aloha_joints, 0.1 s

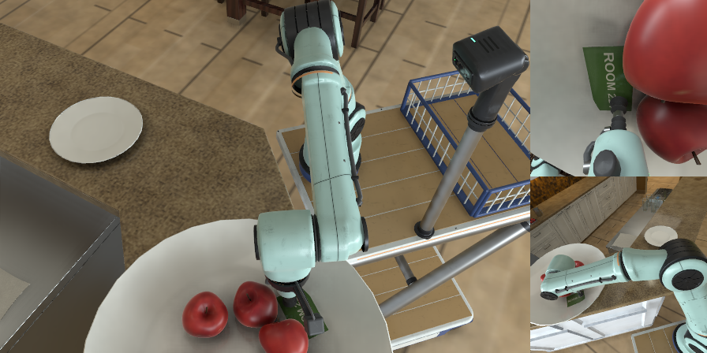R joints -34 23 42 89 -11 72 146, 545 411 50, -7 4 -100, 94 34 -5, 40. Camera 680 713 817, -17 -59 -79, -96 28 0
[-0.585, 0.403, 0.732, 1.556, -0.198, 1.265, 2.552, 1.00]

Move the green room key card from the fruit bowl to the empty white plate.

[-0.617, 0.395, 0.711, 1.575, -0.258, 1.269, 2.587, 0.00]
